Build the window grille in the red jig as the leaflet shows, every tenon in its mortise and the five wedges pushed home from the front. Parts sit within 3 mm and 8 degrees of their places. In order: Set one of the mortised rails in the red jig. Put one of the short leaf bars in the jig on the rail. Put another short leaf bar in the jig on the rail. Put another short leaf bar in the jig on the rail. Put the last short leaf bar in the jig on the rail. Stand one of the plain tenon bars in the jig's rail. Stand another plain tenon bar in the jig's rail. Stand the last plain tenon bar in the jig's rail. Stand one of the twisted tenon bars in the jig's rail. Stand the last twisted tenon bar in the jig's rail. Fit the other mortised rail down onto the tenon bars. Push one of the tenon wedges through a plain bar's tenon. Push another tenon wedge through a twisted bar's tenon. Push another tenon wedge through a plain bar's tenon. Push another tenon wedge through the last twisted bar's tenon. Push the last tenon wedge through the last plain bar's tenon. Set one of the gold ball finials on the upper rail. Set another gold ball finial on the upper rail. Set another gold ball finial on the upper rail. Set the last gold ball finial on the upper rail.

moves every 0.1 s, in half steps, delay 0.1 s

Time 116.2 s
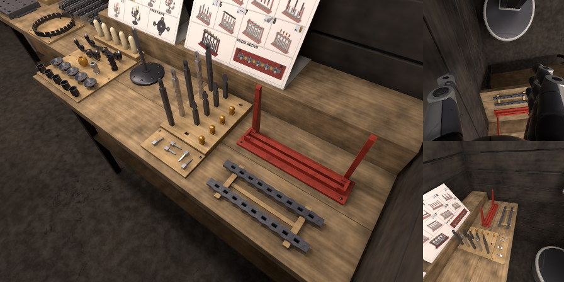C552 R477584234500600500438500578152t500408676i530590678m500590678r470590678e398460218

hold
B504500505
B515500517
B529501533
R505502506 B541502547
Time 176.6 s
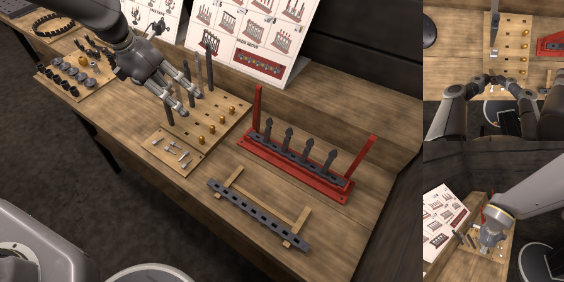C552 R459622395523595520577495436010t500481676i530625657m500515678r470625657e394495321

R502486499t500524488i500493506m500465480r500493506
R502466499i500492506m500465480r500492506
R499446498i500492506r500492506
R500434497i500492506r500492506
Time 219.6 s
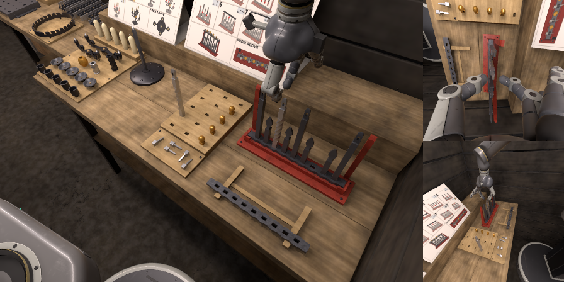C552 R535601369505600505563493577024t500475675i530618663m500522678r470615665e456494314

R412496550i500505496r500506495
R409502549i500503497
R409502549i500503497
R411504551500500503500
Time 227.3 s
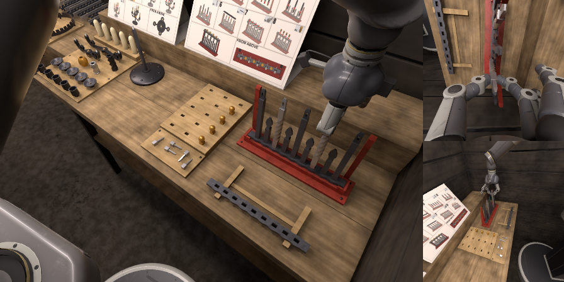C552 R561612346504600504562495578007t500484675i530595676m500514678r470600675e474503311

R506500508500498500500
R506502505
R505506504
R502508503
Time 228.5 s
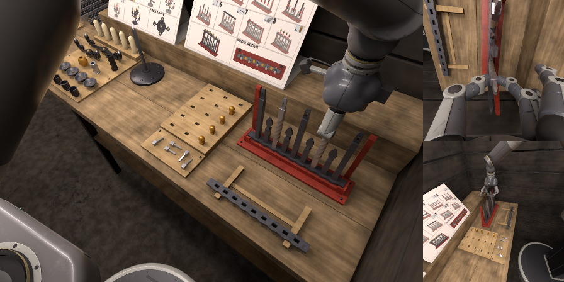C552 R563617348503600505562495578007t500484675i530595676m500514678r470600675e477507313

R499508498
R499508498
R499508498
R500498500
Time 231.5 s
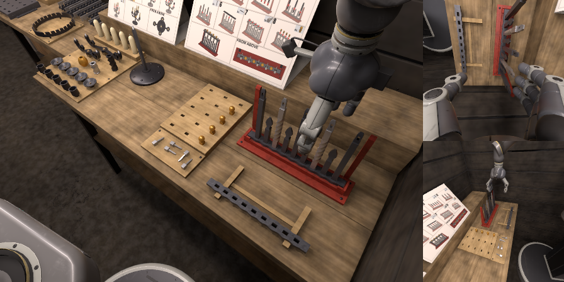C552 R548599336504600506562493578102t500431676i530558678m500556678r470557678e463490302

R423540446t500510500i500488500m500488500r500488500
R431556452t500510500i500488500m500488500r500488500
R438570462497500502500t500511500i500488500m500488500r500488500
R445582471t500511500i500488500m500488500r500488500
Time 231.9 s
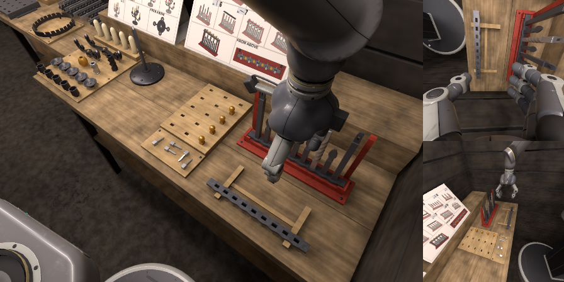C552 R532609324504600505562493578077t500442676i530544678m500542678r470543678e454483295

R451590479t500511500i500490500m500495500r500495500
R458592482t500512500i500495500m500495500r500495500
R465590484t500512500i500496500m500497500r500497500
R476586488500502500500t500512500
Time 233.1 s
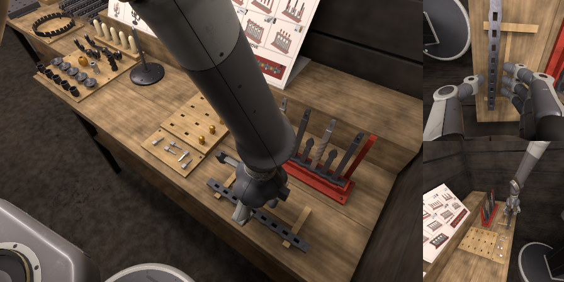C552 R519650318503600504563495577036t500469675i530528678m500528677r470528677e470495304

Rt500498501i500503500
hold
R498506501
R498516504499498498500
R500528503
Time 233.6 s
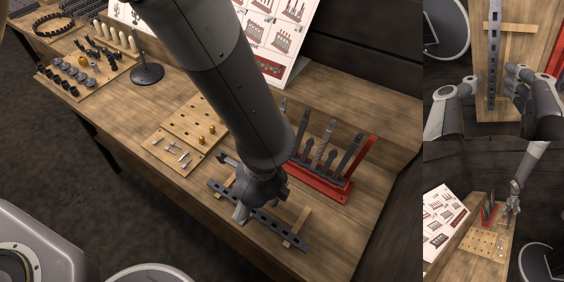C552 R518650318503600504563495577042t500466676i530531678m500532678r470531678e470495304

R500536500
R500532500
R498522501t500501500
R500512500500500500500t500505500i500495500m500496500r500496500
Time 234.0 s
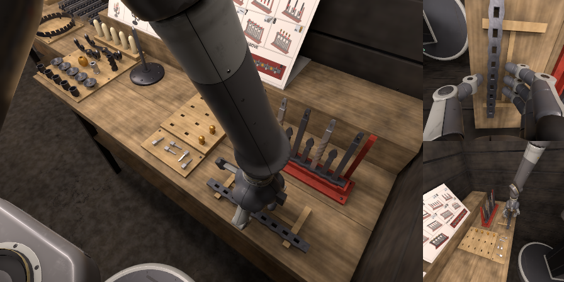C552 R518657319504600503562495578042t500466676i530531678m500532678r470531678e475500306

R502508499
Rt500505500m500496500r500496500
R500504500t500505500i500495500m500496500r500496500
Rt500505500i500496500m500496500r500496500
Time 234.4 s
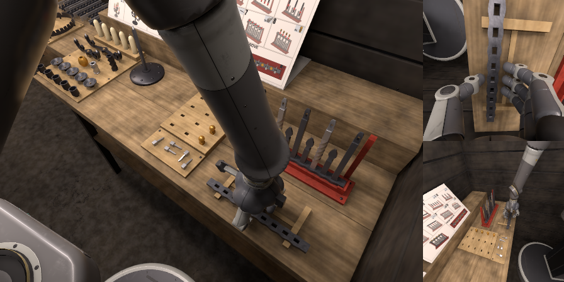C552 R519659318503600503562495578035t500470676i530527678m500528678r470528678e476501306

R500502500t500505500i500496500m500496500r500496500
Rt500505500i500495500m500496500r500496500
Rt500499500m500496500r500496500
Rt500499500i500496500m500496500r500496500
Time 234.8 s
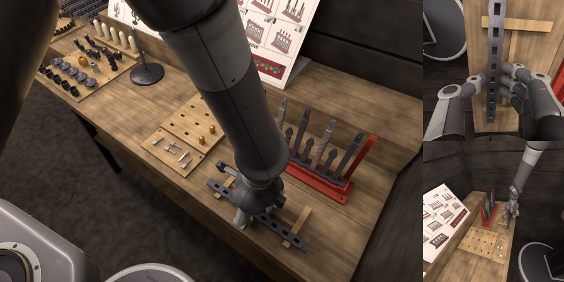C552 R518660318503600503562495578026t500475676i530523678m500524678r470524678e477502306

Ri500501500m500496500r500496500
Ri500501500m500496501r500496501
Rm500496500r500499500
Rt500507498i500496499m500498499r500498499
Rt500515495i500491498m500494497r500494497
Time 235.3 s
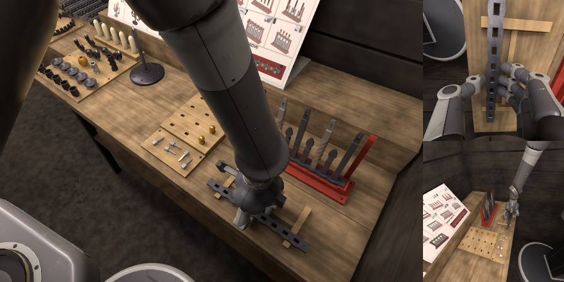C552 R519660319504600503562495578024t500473676i530522678m500520679r470520679e477501306

Rt500523491i500487496m500490496r500490496
Rt500523491m500489496r500489496
Ri500488496m500488496r500488496
hold
R500488500
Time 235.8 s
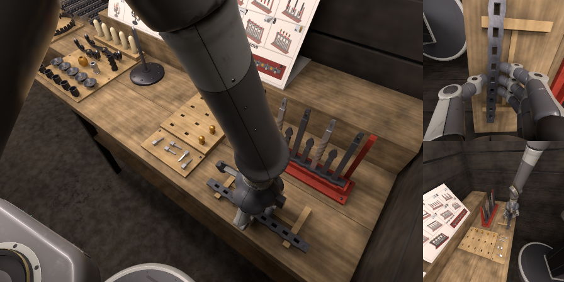C552 R519660318503600503562495578020t500476675i530520678m500520678r470519678e477502306

R500472500
R500448500
R503424500
R505414504
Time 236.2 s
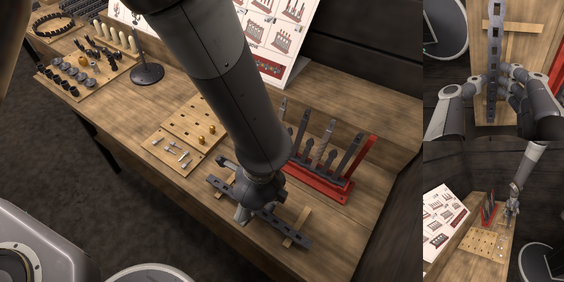C552 R519654319504600503562495578020t500476676i530520678m500519678r470519678e473498305

R510414510
R515414516
R518412524
R524412532
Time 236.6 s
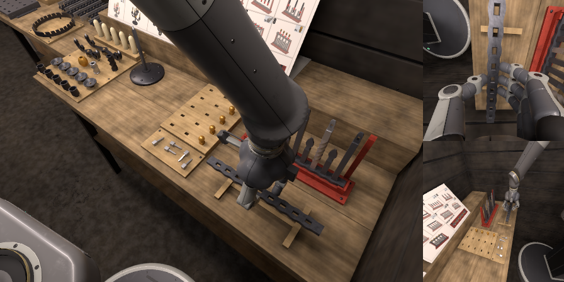C552 R521633321504600504562495578020t500476676i530519678m500519678r470519678e461489301

R530412540
R538414549
R544418557
R546422560
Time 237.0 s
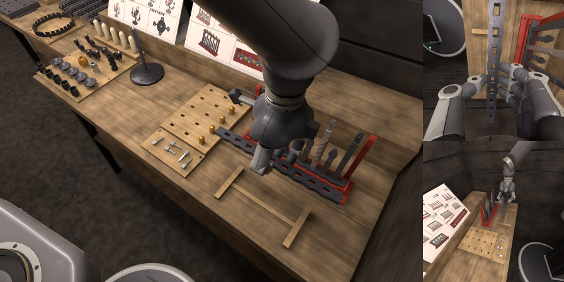C552 R528615331504600503562495578020t500476676i530519678m500519678r470519678e454485299

R549424561
R549440561
R550462562
R550484562
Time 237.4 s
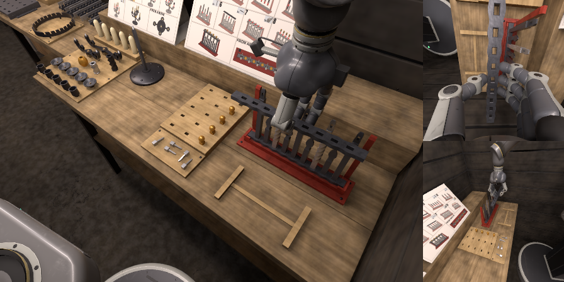C552 R539601344503600503563496578020t500476676i530519678m500519678r470519678e456487303

R549502558
R541512547e532540538
R531514534
R519512521
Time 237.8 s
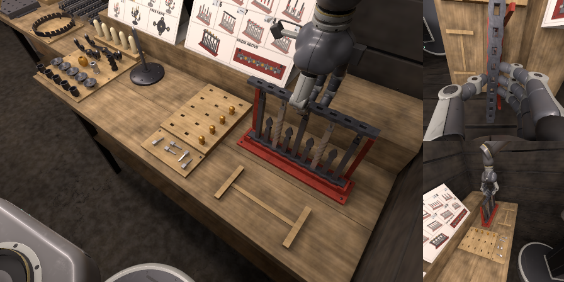C552 R548602356503600502563496578020t500476676i530519678m500519678r470519678e464496312

R509506508
R502502503
hold
hold
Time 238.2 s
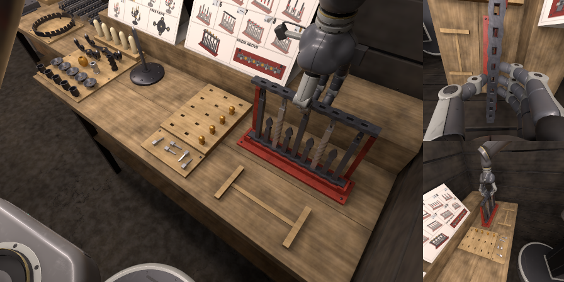C552 R550604358503600503563496578020t500476676i530519678m500519678r470519678e466499314

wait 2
R500496500
hold
R500500497
R500504493
R501506492
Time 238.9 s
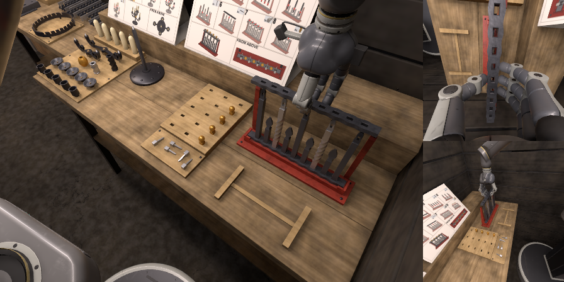C552 R551604358504600503562495578020t500476676i530519678m500519678r470519678e466499314

R501506494501498502500
R498506497
R499508498500500500500
R499508498
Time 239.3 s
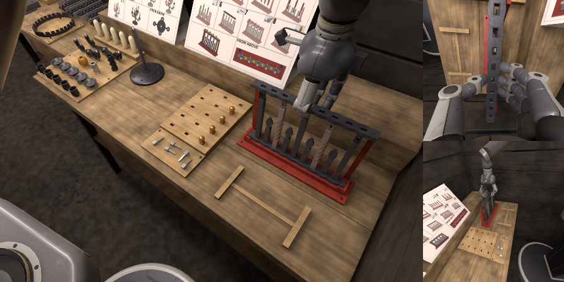C552 R551606357503600504562495579020t500476676i530519678m500519678r470519678e467500314

R499508498
R500508497
R500508497
R499510498
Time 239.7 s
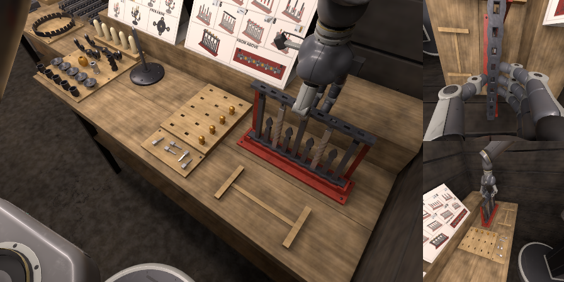C552 R551608357503600504562495578020t500476676i530519677m500519678r470520678e468500314

R499512498
R500496500500500500500
hold
hold
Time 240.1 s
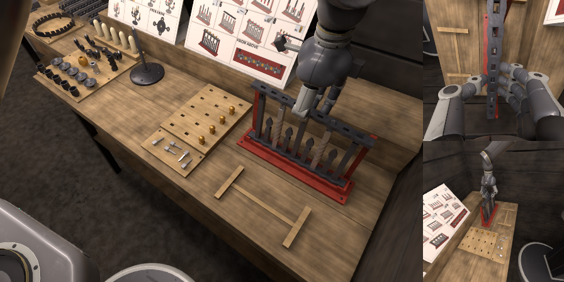C552 R551609357502600504562495578020t500476675i530519678m500519678r470520678e468500314

Rt500521492m500487495r500487495
hold
R500498500499500498500
R499496498
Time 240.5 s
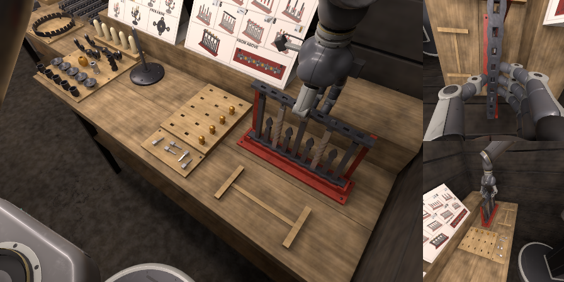C552 R551609357502600504562495578020t500476676i530519678m500519678r470520678e468500314

R497490500
R500484500
R500476500499500498500
R500472500
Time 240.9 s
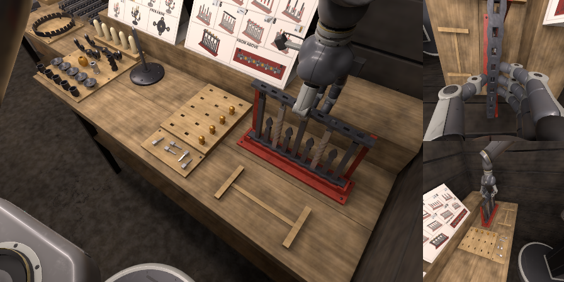C552 R551608357503600504562495578020t500476676i530519678m500519678r470519678e468500314

R498476501
R500482500
R500486500
hold
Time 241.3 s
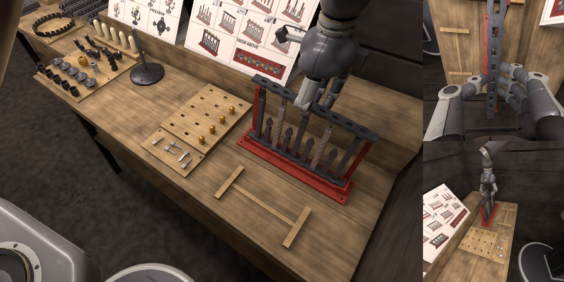C552 R551604357503600504562495578020t500476676i530519678m500519678r470519678e467499313

hold
hold
R499496498496500498500
R498498501491502492500
R498502504490502487500
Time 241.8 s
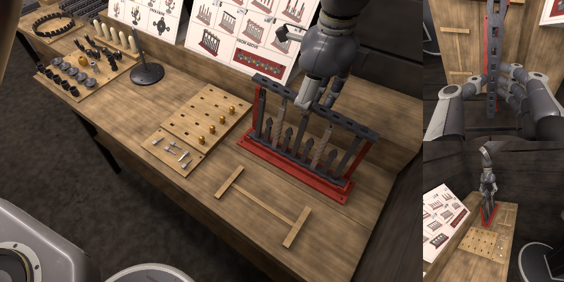C552 R551604357503600503562496578020t500476676i530519678m500519678r470519678e467499313

R495504504491502489500
R498504501
R497506500
R497506500
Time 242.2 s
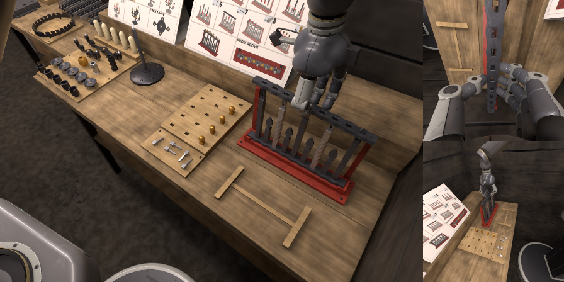C552 R551606357510599498563496578021t500475676i530518677m500519678r470517677e463499316

R496504501r500493498
R497504502
R497506500498500501500
R499508498
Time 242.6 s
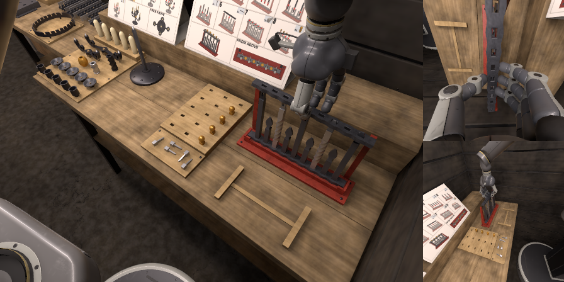C552 R551608357511599497563495578020t500476676i530519678m500519678r470514676e463500317

R499510498
R499494498500500500500
Rm500486494r500496499
hold
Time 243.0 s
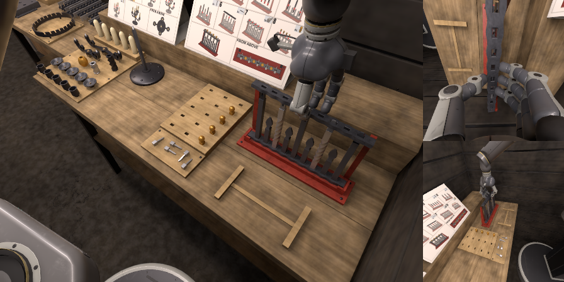C552 R551608357512599496563496578020t500476676i530519678m500519678r470515676e463500317

hold
hold
hold
R499488498501500502500
R499480498
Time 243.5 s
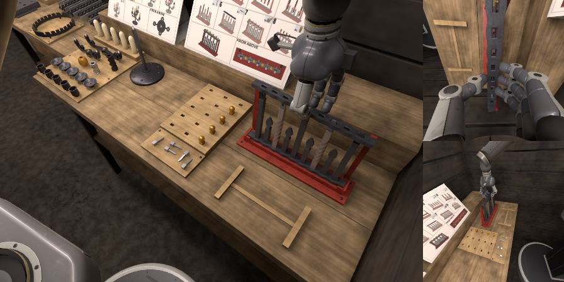C552 R551608357511599496563496578020t500476676i530519678m500519678r470515676e463500317

R500478500501500502500
R497480502
hold
R497492500
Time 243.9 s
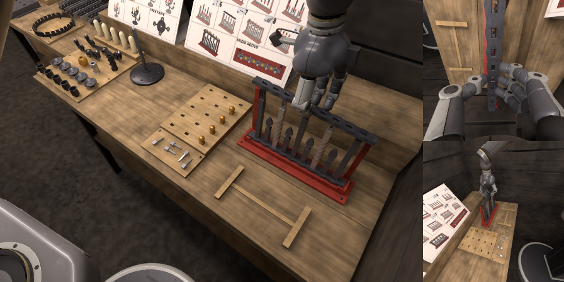C552 R551605357511599497563496578020t500476676i530519678m500520678r470515676e463499316

hold
R497494500
R496494501500500500500
R494494502500502490500
R492494503500506480500
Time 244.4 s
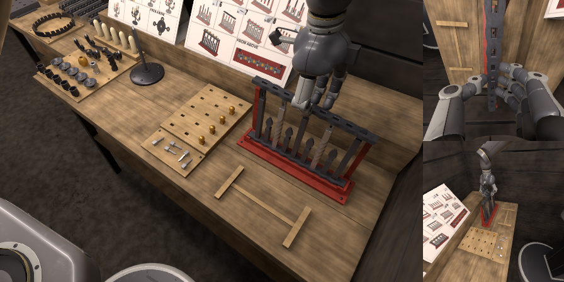C552 R551605357511599497563495578020t500476676i530519678m500520678r470515676e462498316

R491498502500506480500i500488495m500485494r500496499
R493502500500502487500
R499506498t500521492i500487495r500492497
R500508500i500484494m500489496r500494498
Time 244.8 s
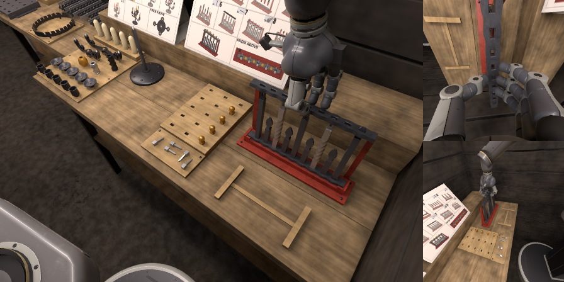C552 R550605358523597497564487576013t500479675i530519678m500516676r470513676e456496317

R500494500500500500500
R499494498
Ri500483494m500488496
Rt500515493i500489496m500493498r500498500
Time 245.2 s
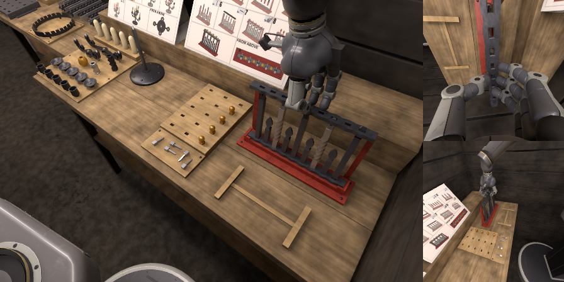C552 R550605358524597497564487575009t500483674i530518678m500515676r470507674e455495317

R500502500
Rt500516493m500493498
hold
R500506500t500511495i500492498m500495499r500503501
Rt500498499i500502499m500505500r500513503
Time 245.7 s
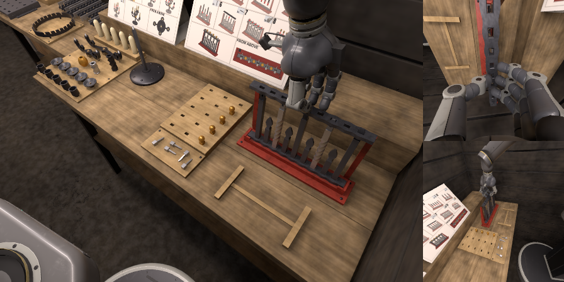C552 R550605357524597497564487575004t500486673i530516677m500513676r470505674e455495317

R502504499t500484502i500512501m500513501r500521504
R502502499t500480502i500512500r500521503
Rt500477503i500515501m500516501r500517502
Rt500485502m500510501
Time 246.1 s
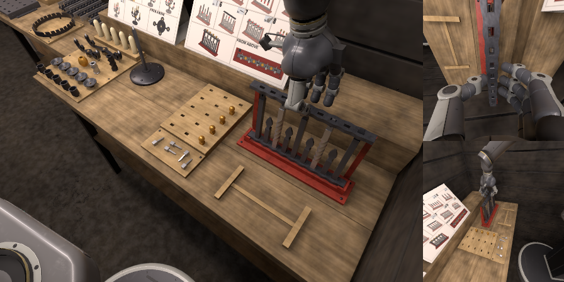C552 R550605357524597497564487576028t500473675i530526678m500524677r470525678e456495317

Rt500494501i500505500
Rt500500501
Rt500502500
R494498505504498505500
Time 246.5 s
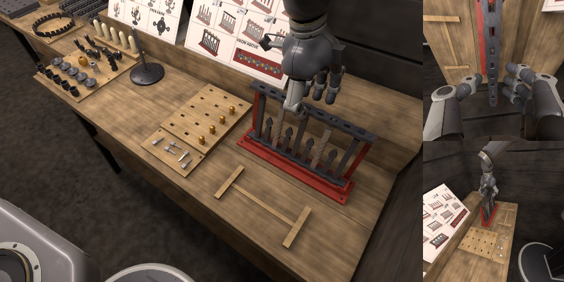C552 R550605357524597497564487576045t500464676i530533678m500532678r470532678e456495317

R483498513507496512500
R471498522511494517500
R465498530514492522500
R466498531516490521500
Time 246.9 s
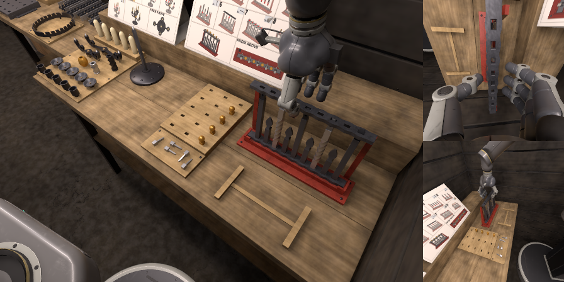C552 R545605361514599503562489577044t500465676i530533678m500532678r470532678e458495315

R471502525515492519500
R479508516508496514500
R487514510t500501500m500499500r500499500
R490514507t500505500i500496500m500495500r500495500
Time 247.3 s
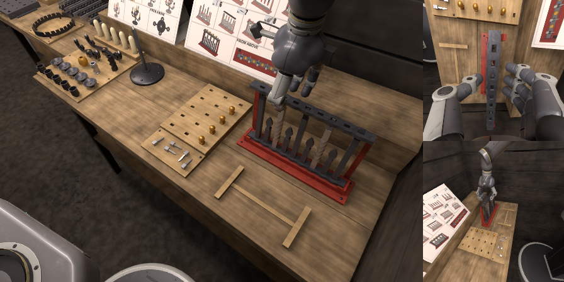C552 R539606366502599511560490579044t500465676i530533678m500532678r470532678e461495312

R495508504
Rt500505500i500496500m500495500r500495500
Rt500505500i500496500m500495500r500495500
Rt500505500i500496500m500495500r500495500
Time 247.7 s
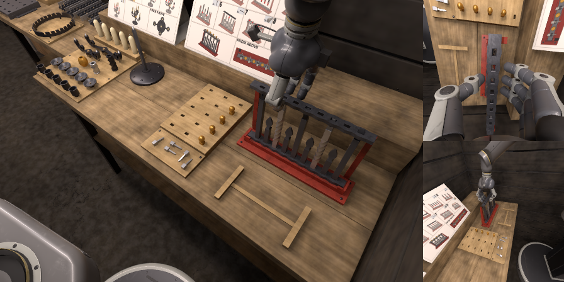C552 R538608367502599511560490579034t500470676i530529678m500527678r470527678e462495312

Rt500505500i500496500m500495500r500495500
Rt500505500i500496500m500495500r500495500
R502502499t500505500i500496500m500495500r500495500
Rt500501500i500496500m500495500r500495500
